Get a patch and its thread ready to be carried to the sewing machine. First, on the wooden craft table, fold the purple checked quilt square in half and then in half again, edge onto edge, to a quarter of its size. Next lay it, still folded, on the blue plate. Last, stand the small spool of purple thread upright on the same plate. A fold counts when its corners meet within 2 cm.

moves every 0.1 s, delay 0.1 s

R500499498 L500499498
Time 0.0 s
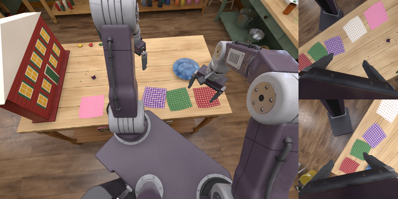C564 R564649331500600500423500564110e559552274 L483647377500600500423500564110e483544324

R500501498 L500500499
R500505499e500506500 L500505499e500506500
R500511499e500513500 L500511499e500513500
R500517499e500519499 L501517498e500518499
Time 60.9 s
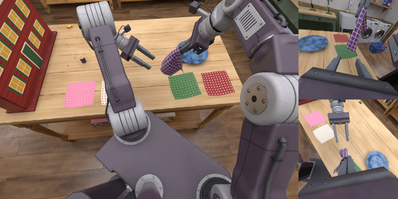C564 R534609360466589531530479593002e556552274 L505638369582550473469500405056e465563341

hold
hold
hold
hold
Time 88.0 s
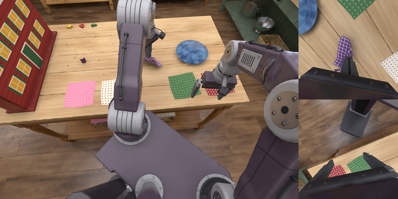C564 R566642322500600500400500509110e559545265 L499658398504600504429506430003e490558340

L487502488513500487500
L485504487513500487500
L485506488513500487500
L485508488513501487500
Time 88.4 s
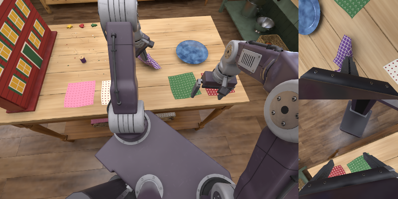C564 R566642323500600500400500509110e560545266 L494660394523595523433533434003e481551333

L485509488513501487500
L485509489513500487500
L487509491513500487500
L489508493512500489500
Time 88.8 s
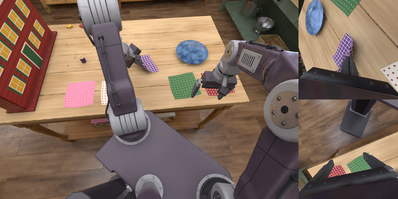C564 R566642323500600500400500509110e560545266 L487665389541583539441556442003e469553333

L493504497508500494500
L498501499504500498500
L501499499
hold
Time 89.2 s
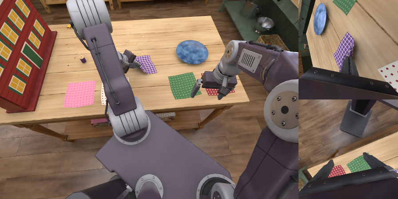C564 R566642322500600500400500509110e560545266 L485666389545577545445564446003e464555334

hold
hold
hold
L498499498500508500500
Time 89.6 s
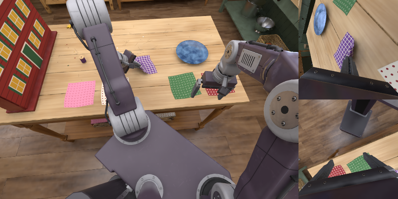C564 R566642323500600500400500509110e560545266 L485666389545577545445564446003e464555334

L495500496500515500500
L493501495500518500500
L494501495500519500500
L495500495500519501500
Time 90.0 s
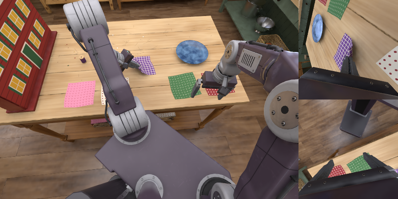C564 R566642323500600500400500509110e560545266 L483667387555577532433564462003e460559336

L496500495500518501515
L496500496500511501500
L496499496499504502537
L496497495499500504500
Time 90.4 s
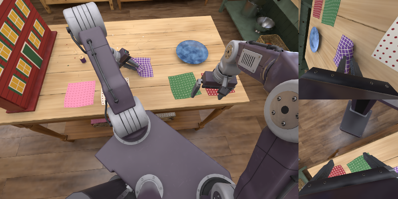C564 R566642322500600500400500509110e560545266 L481667386558578522426562473040e458562337

L495495495498500506508
L492492493496500510500
L490488492494500514508
L491483491494500516500
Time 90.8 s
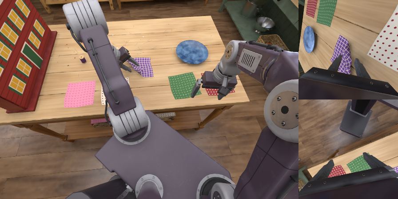C564 R566642322500600500400500509110e560545266 L478665384549585519420553471056e461558335

L493478494494500517527
L503474504494500517500
L513474514494500516527
L518479519494500515500
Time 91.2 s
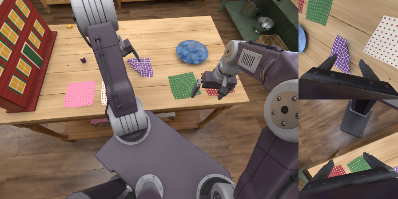C564 R566642323500600500400500509110e560545266 L478654385524596510409526467110e473548330

L519485520494500515500
L520493520495500515500
L518499518495500513500
L511501511497500508500
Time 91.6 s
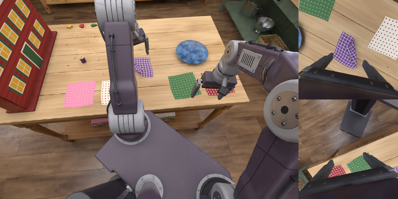C564 R566642323500600500400500509110e559545266 L486651393503600502406503466110e484553336

hold
hold
L500498498
L501500499500503500472
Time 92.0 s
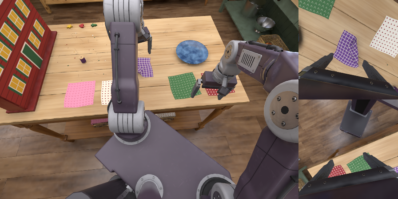C564 R566642322500600500400500509110e560545266 L487651395500600501406501466110e485554337

L503507500500517500500
L504515501500532500460
L504519501501539500469
L504519501501540500464
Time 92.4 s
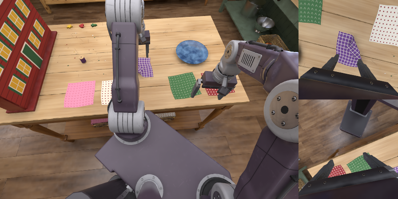C564 R566642322500600500400500509110e560545266 L488657395501600501400500504053e486557339

L504518501501539501500
L504518502501539501500
L504518502500540500500
L504518501500537500500
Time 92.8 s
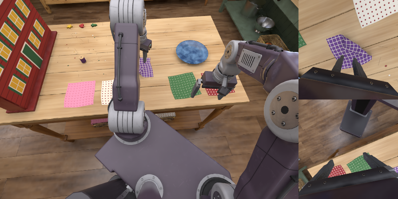C564 R566642322500600500400500509110e560545266 L490665397500600501419500559034e487561343

L502517499501523500500
L499515498501509500500
L496510495
L494504493
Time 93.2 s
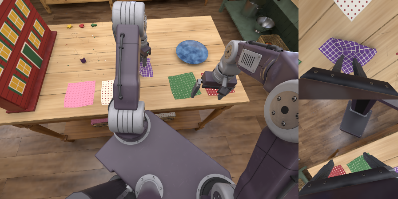C564 R566642322500600500400500509110e560545266 L490672396501600501434500575034e487564345

L491500490
L487499488
L485499486
L485499485
